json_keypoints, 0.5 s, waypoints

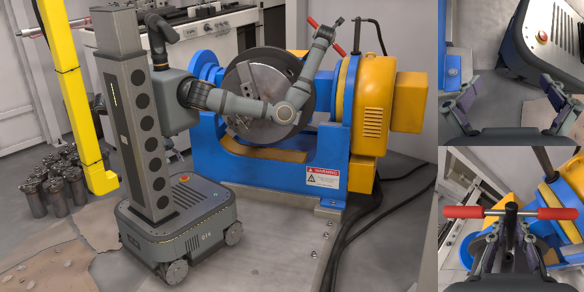R 651 -293 857, 76 57 -31, 24 -68 -69, 21. L 209 280 256, -10 -75 -65, -87 -24 42, 106. Camera -794 -1306 1267, 57 69 -45, 74 -66 -8
{"right": {"points": [560.4, -362.3, 894.4, 646.5, -279.2, 871.5, 656.3, -307.5, 843.0]}, "left": {"points": [221.1, 370.2, 333.7, 153.8, 264.3, 282.4, 263.9, 295.0, 229.3]}}

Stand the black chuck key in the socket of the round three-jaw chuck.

{"right": {"points": [560.6, -351.9, 902.0, 648.3, -274.7, 872.9, 653.7, -288.5, 859.4]}, "left": {"points": [220.6, 370.3, 333.9, 153.5, 264.4, 282.5, 263.7, 295.1, 229.7]}}
